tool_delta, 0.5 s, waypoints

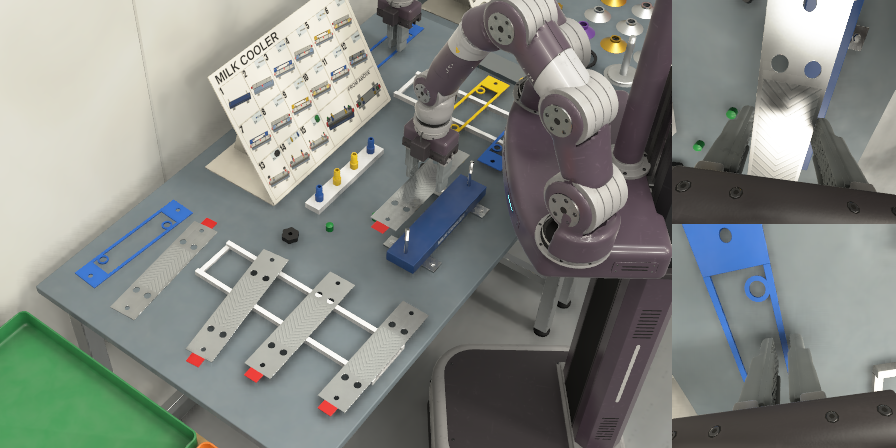R 149 1421 1915, 0 100 0, 79 0 -61, 14. L 178 1322 1355, -1 100 -1, 80 0 -60, 57. Base. Camera 1445, 0 73 68, 100 0 0

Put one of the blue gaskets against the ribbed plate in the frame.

R500500500 L555492498500501500490 B500500500
